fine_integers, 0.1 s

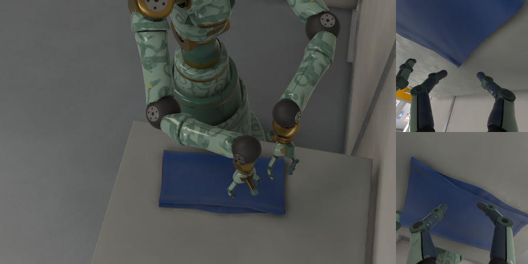R 499 -202 78, 10 -9 -99, -16 -99 7, 39, tips 0 -25 96, 0 25 97. L 515 -95 77, 40 -29 -87, 21 95 -22, 39, tips 0 25 96, 0 -25 96. Camera 1001 -619 1479, -43 26 -86, 55 83 -3
49869,-20199,7784,30467,-2331,1667,3931,0,-2524,9645,0,2497,9681,51461,-9497,7750,2133,26678,-3689,3918,0,2540,9595,0,-2468,9643

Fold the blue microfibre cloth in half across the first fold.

52856,-16159,6762,30094,-6137,1889,3924,0,-2534,9651,0,2589,9705,49867,-8071,6696,5403,26168,-2927,3883,0,2543,9595,0,-2461,9638
